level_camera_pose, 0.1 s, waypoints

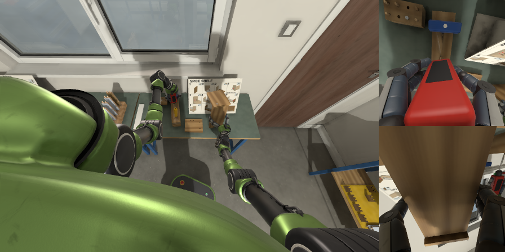R 218 826 527, -33 -1 94, -94 0 -33, 116, tips 0 -69 146, 12 64 147, -12 64 148. L -121 763 646, 0 100 10, 100 -1 9, 35, tips 0 25 144, 12 -28 146, -12 -25 146. Base. Camera 955, 0 88 47, 100 0 0
R555706382467499594406500467116t500500500i500500500m500500500 L470691412500600510600499509035t500500500i500500500m500500500 B500500500

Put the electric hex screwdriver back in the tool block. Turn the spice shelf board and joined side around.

R555707381467499594406500467102t500544504i500459501m500461501 L470698412499600510600500509020t500462481i500533487m500532488
